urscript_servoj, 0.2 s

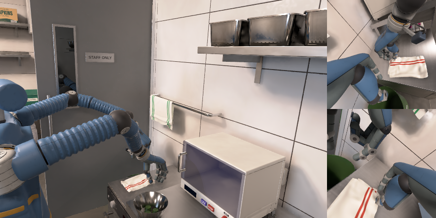R joints 108 -3 39 75 72 38 -89, 830 31 33, 5 -7 -100, 99 10 5, 24, tips 28 48 198, 37 98 200, 7 98 200, -22 100 194. L joints 105 33 58 73 -59 -45 -22, 804 224 114, -10 12 -99, -63 76 16, 29, tips 26 -37 198, 27 -113 200, 11 -70 119, -18 -64 106. Torso joints 179. Camera 90 -1157 859, 54 81 -23, 84 -54 4
servoj([1.8820, -0.0538, 0.6748, 1.3108, 1.2620, 0.6656, -1.5559]) # right
rq_move(215) # right
set_thumb([0.028, 0.048, 0.198]) # right
set_index([0.037, 0.098, 0.200]) # right
set_middle([0.007, 0.098, 0.200]) # right
set_ring([-0.022, 0.100, 0.194]) # right
servoj([1.8361, 0.5697, 1.0095, 1.2766, -1.0370, -0.7832, -0.3907]) # left
rq_move(207) # left
set_thumb([0.026, -0.037, 0.198]) # left
set_index([0.027, -0.113, 0.200]) # left
set_middle([0.011, -0.070, 0.119]) # left
set_ring([-0.018, -0.064, 0.106]) # left
set_torso([0.179])

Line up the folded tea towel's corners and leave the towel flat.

servoj([1.8863, -0.0182, 0.6842, 1.3129, 1.2947, 0.5889, -1.6948]) # right
set_thumb([0.027, 0.050, 0.198]) # right
set_index([0.037, 0.099, 0.200]) # right
set_middle([0.007, 0.099, 0.200]) # right
